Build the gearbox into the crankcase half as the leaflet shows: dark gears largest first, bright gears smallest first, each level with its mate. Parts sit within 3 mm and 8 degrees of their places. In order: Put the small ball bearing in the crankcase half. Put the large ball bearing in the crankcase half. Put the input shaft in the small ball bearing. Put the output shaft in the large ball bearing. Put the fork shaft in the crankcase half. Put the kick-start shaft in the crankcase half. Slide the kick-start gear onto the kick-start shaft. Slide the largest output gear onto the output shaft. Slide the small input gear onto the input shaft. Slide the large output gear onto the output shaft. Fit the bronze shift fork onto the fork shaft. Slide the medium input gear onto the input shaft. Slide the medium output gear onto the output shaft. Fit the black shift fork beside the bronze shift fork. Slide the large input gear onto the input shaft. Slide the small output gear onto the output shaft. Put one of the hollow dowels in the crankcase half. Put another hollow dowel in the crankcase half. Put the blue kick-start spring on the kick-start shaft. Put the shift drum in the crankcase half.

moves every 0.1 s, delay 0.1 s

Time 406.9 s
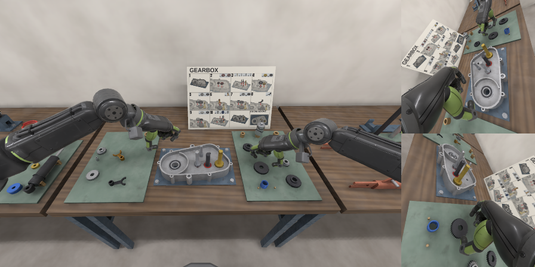C543 R560627345502600499417502556036t515512612i515582613m506544574r490540566l479539559e623568273 L465605345500600500418500442030t516484607i516423608m506457574r490460566l479461559e387570287 E500543

R500506499499500499500 L476505501500504500500
R500506499 L483504499500503500500
R500505500 L489502499500502500500
R500504500 L495501499
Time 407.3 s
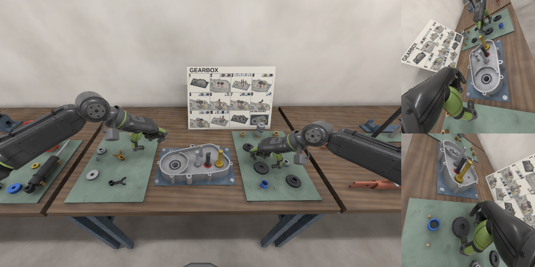C543 R560630345503600498417504556037t515511612i515582613m506543574r490540566l479539559e622569274 L455607346500600500415500448030t516484607i516423608m506457574r490460566l479461559e382571281 E500543

R499503499
R500502499
R500501500
R500500500
